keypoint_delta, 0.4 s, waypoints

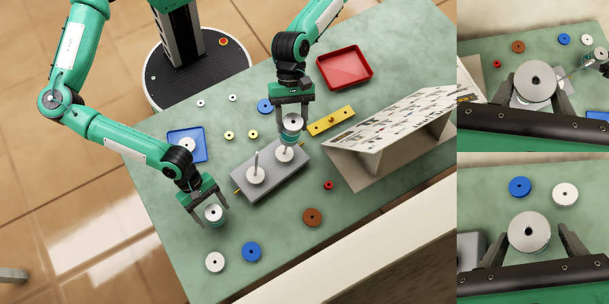R -93 1078 219, 42 74 -52, -78 0 -63, 78. L 128 902 415, 6 74 -67, -100 0 -10, 52. Base. Camera 1155, -4 93 36, 100 5 0

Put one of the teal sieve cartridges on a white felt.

R500500500 L500511500512500501492499499 B500500500
